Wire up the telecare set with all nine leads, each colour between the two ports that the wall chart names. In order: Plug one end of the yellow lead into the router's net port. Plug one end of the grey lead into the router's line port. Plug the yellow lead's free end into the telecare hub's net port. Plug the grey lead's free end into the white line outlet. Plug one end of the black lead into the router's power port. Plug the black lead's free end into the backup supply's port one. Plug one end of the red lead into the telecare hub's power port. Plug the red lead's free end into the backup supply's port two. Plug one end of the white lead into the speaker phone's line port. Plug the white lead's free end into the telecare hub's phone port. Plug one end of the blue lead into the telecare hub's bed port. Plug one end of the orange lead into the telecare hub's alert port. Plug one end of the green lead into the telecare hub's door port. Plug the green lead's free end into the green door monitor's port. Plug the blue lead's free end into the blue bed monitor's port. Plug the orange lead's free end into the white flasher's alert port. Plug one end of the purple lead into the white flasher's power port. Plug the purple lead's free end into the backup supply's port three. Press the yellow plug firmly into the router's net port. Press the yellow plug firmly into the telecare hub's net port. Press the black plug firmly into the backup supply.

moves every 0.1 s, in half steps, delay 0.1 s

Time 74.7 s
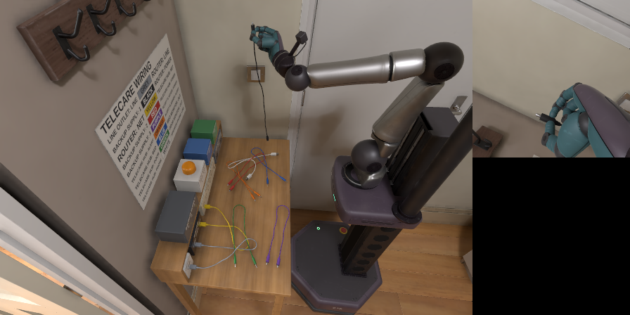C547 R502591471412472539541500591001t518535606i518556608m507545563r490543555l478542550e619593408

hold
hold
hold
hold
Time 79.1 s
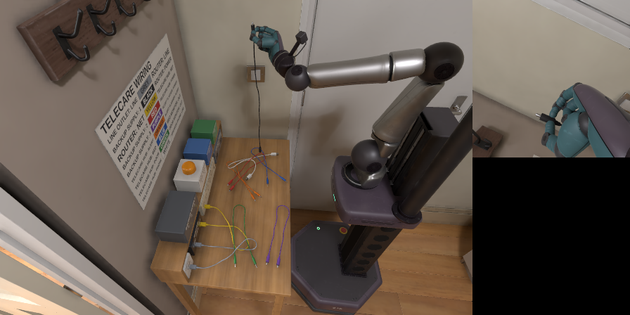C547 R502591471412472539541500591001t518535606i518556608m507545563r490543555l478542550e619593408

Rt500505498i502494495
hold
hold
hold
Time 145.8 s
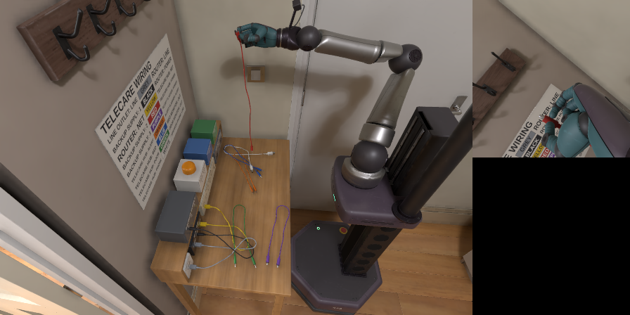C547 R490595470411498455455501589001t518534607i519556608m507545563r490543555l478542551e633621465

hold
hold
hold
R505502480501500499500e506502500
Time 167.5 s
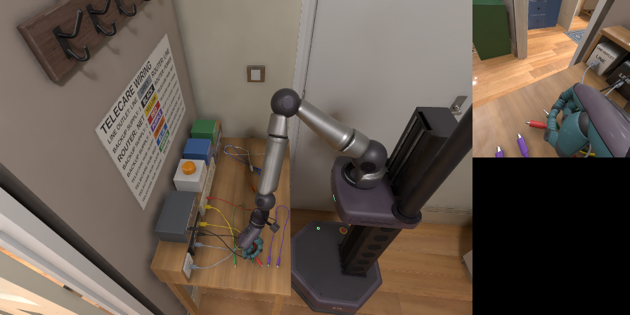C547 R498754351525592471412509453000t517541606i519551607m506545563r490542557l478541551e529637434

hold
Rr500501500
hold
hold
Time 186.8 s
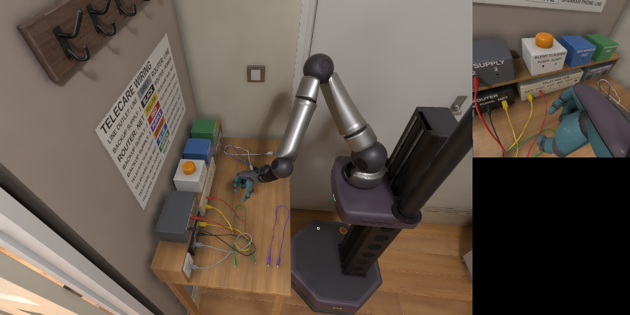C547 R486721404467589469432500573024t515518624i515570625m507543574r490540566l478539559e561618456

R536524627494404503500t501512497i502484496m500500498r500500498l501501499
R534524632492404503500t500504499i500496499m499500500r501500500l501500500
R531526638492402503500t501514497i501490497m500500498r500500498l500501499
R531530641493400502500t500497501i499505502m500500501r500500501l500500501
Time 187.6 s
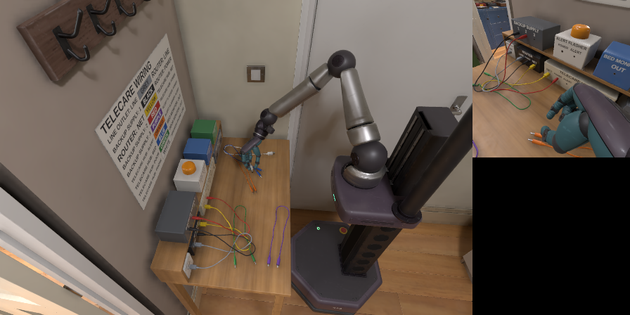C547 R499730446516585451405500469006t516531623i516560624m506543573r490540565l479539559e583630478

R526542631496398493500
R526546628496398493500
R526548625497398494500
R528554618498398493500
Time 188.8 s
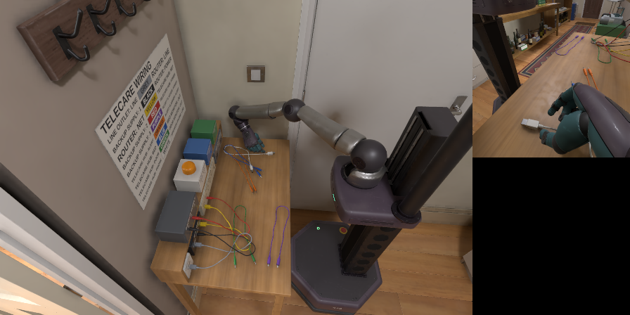C547 R515753495559581501502500400014t515526624i515567625m507543574r490540566l478539559e547678476

hold
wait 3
R501500496
hold
hold
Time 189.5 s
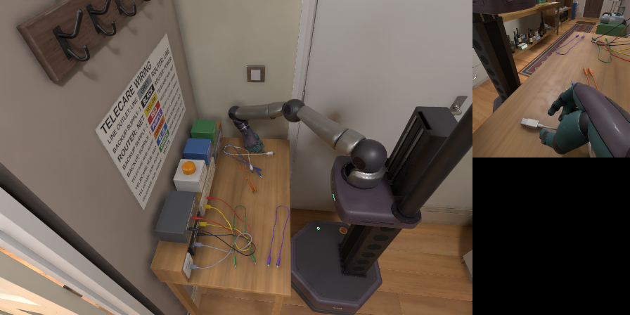C547 R514753495559581502503500400014t515526624i515567625m507543574r490540566l478539559e547678476

hold
R524514495500492500500
R544530492500486500500
R549538492500486500500
R538534495500492500500
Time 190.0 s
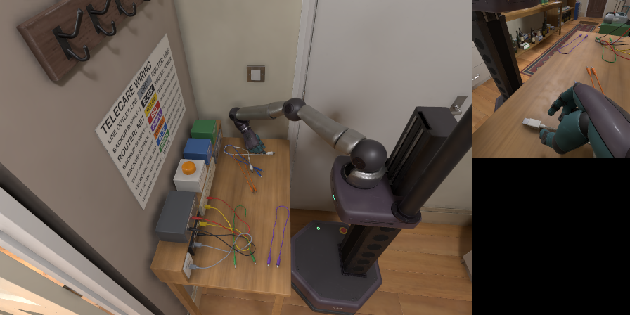C547 R517755494559581504506500400014t515526624i515567625m507543574r490540566l478539559e548677477

R523524497
R514516500
hold
hold
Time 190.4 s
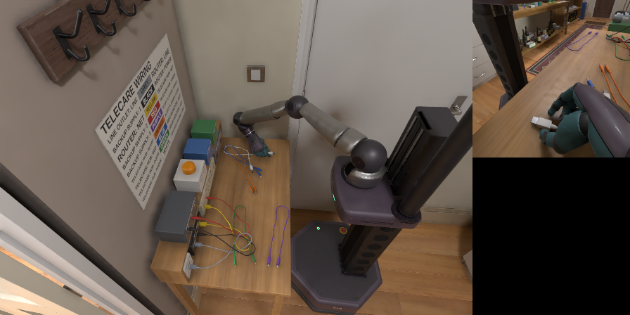C547 R522761494559581506510500400014t515526624i515567625m507543574r490540566l478539559e550676479

hold
Rt500505500i500497500
hold
Ri500497500
Rt500504500i500497500
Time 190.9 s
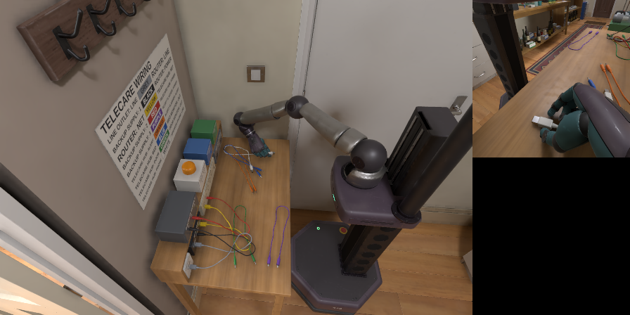C547 R522761494559581506510500400010t515529624i515565625m507543574r490540566l478539559e550676479

Ri500497500
Rt500503500i500497500
Rt500504500i500496500
hold
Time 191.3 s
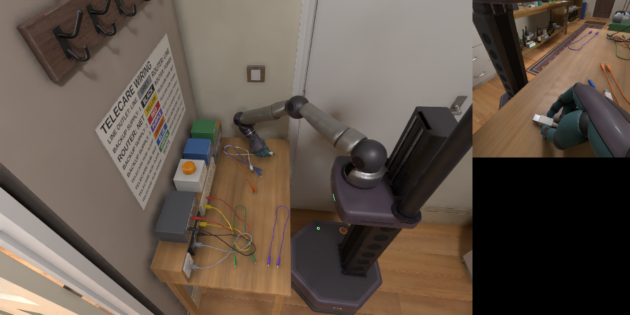C547 R522761494559581506510500400004t515533624i516562625m507543574r490540566l478539559e550676479

Rt500499500i499500500
Rt501505498i501495498m500500499r500500499
Rt501510496i502490496m500500497r500500497l501500497
Rt501514496i502487496
Rt501513496m500500497r500500497
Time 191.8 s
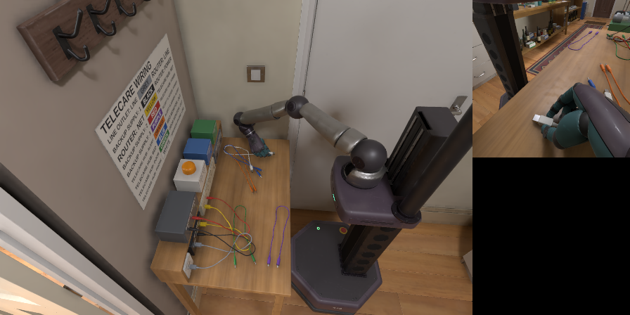C547 R522761494559581506510500400002t515534624i516560625m507543573r490540565l479539559e550676479

Rm500500497r500500497l500500498
R501496496t501513495i502487495m500500497r500500497l500500498
R500484486t501515495i502486495m500500497r500500497l500501498
R494472472500502500500t502516495i503485495m500500497r500500497l501501498
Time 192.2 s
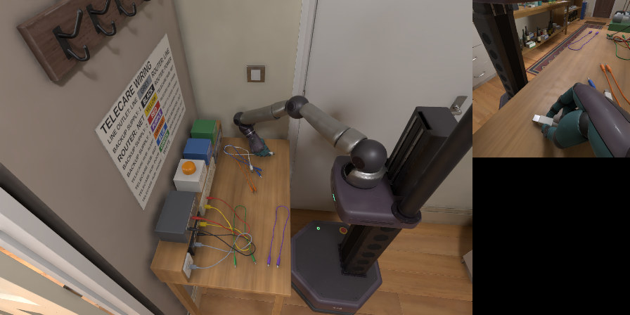C547 R522761494559581506510500400001t515535624i516560625m507543569r490540561l479540555e550676479

R486460445500508500500m500500497l500501498
R479458421500518500500
R473456410500534500500t502515495i502484494m500500497r500501498l500501498
R470458416500552500500
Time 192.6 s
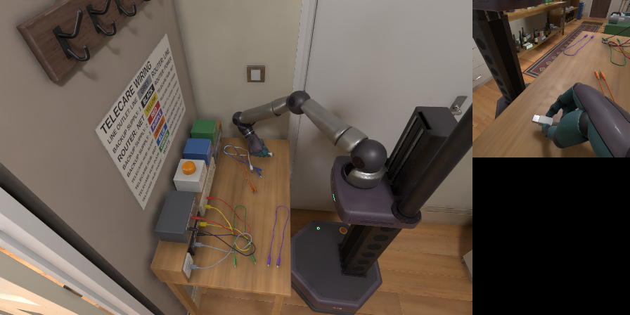C547 R520756487559581504506500400001t515536624i517560625m507543566r491540558l479541553e551669479

R468466436500568500500
R469478457500576500500m500501499r499501499
R470490477499580501500
R472496489499580501500
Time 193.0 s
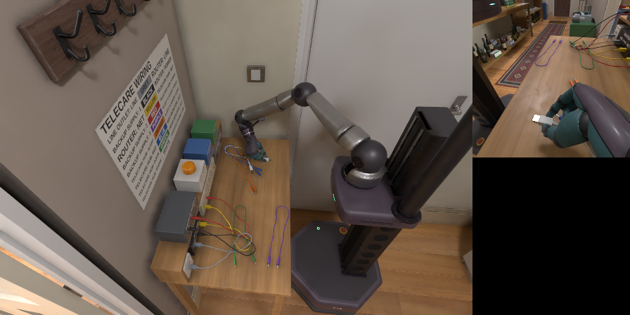C547 R515750474557580484473501404001t515536624i516560625m507544564r490541557l479541551e557661481

R473498499499580501500m500501499r500502499l500500499
R475498506500580500500
R476498508500580500500
R475498509501580501500
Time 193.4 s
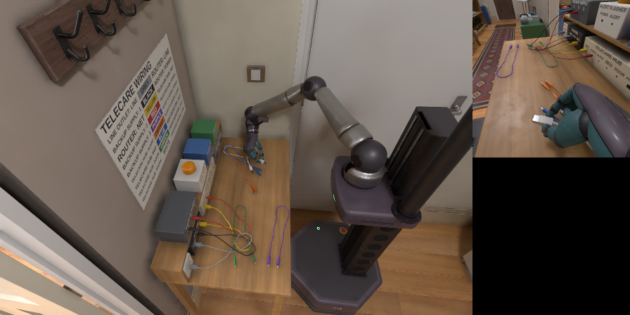C547 R509750472545580460433500426002t515536624i516560625m507545562r490543556l478542551e567658486

R476498510500580503500
R476500510500580503500
R478498512500580500500
R478498512500580500500
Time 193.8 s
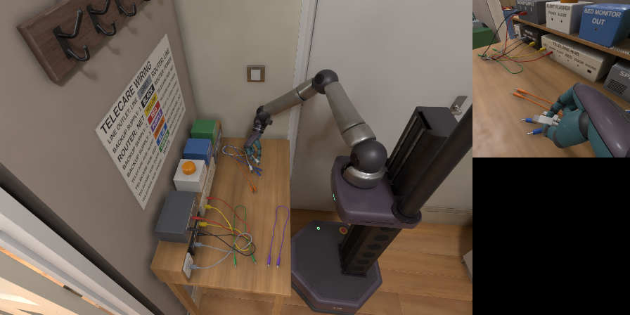C547 R504750474522580445407500463002t515536624i516560625m507545562r490543555l478542550e579652488

R476498516501580501500
R478500520501578501500
R478498529501578501500
R479500536501578501500
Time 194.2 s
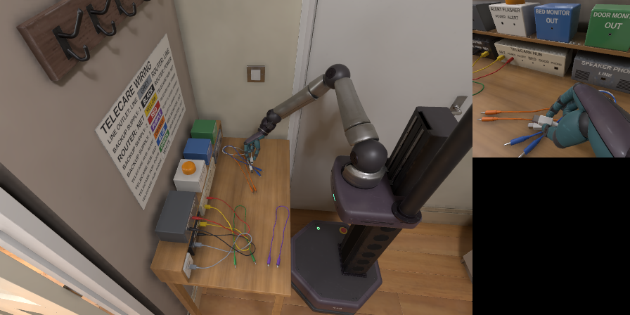C547 R499750476495580441400500509002t515536624i516560625m507545562r490543555l478542550e589648489

R480498544501580501500
R480500553500580500500
R478500560500578500500
R476500566501578499500
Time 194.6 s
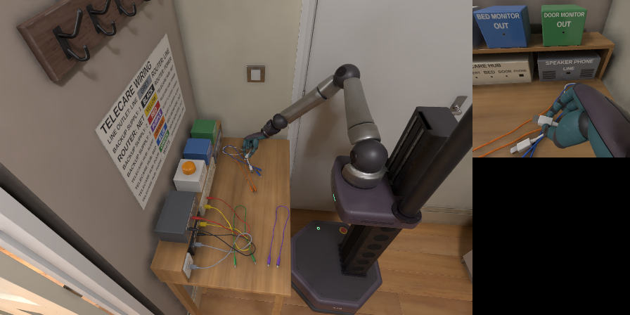C547 R494750484469580449415500552002t515536624i516560625m507545562r490543555l478542550e599651491

R473498566503578500500
R470498560503580500500
R466498547501580501500
R461498535501580501500
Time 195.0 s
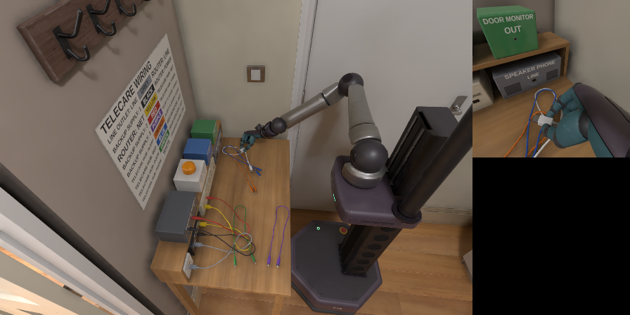C547 R489750496451581468446500584002t515536624i516560625m507545562r490543555l478542550e606664494

R454502519501578501500
R445506508503576500500
R429512504503566500500t503515495
R418516504503552500500e372548480
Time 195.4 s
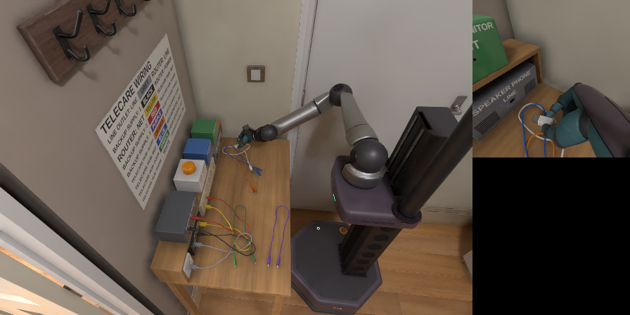C547 R481750501441581493488500599002t515536624i516560625m507545562r490543555l478542550e596676495

R421516504
R436514503501514501500
R462508502t501516494
R483502500500502500500
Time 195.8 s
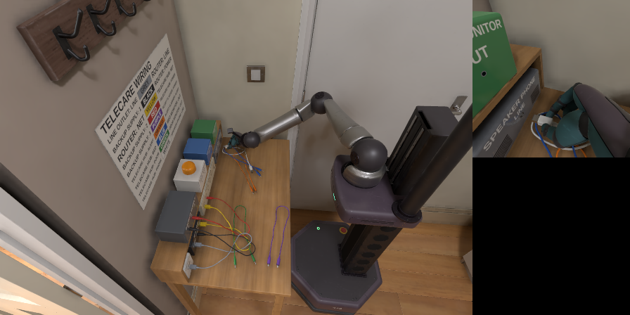C547 R469753503441581507511500599002t516536624i516560625m507545562r490543555l478542550e578682492

hold
hold
hold
R496500499503502503500
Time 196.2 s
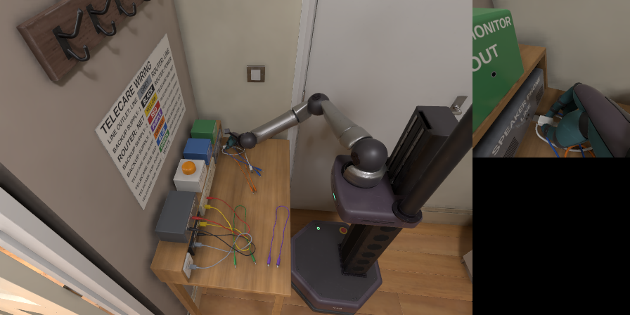C547 R466754503442581507512500599002t515536624i516560625m507545562r490543555l478542550e575683491

R490502499504502507500
R487504499
R487502499
R489500500
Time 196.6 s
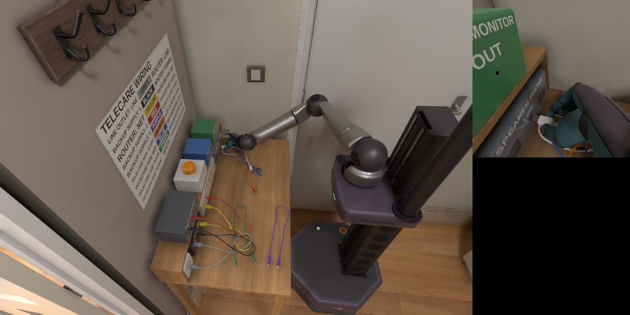C547 R465754503440579509513499599002t515536624i516560625m507545562r490543555l478542550e574684491

R492498500
R493498499
R494498497
hold
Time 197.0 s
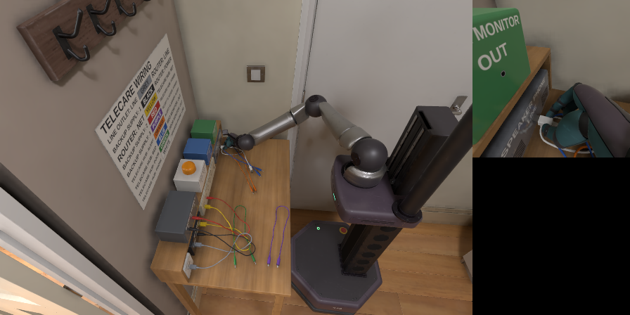C547 R463754504439579509513498599002t515536624i516560625m507545562r490543555l478542550e573684490

hold
hold
R494498497t503524490i504475489m500500501r500500501l500500501
R490498496t505531485i506468484
R486496495t505532484i506468483
